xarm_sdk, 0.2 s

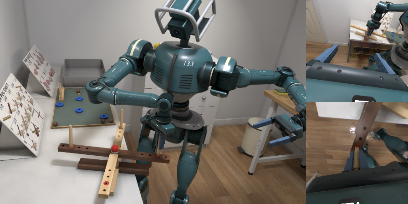R 303 41 158, 0 0 -100, -54 -84 0, 14. L 209 426 302, 49 -79 -37, -85 -53 0, 110. Base. Camera 1141 329 796, -83 -34 -44, -42 90 10
right.set_servo_cartesian([303.3, 41.3, 157.9, -179.9, 0.0, -32.5])
right.set_gripper_position(108)
left.set_servo_cartesian([209.0, 425.9, 302.3, -179.9, -68.0, -58.2])
left.set_gripper_position(850)
base.move(0.0, 0.0, 0.0)

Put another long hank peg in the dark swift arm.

right.set_servo_cartesian([303.4, 41.3, 149.1, -180.0, 0.0, -32.5])
right.set_gripper_position(1)
left.set_servo_cartesian([209.2, 425.8, 302.4, -179.9, -68.0, -58.2])
base.move(-0.1, -0.1, 0.0)
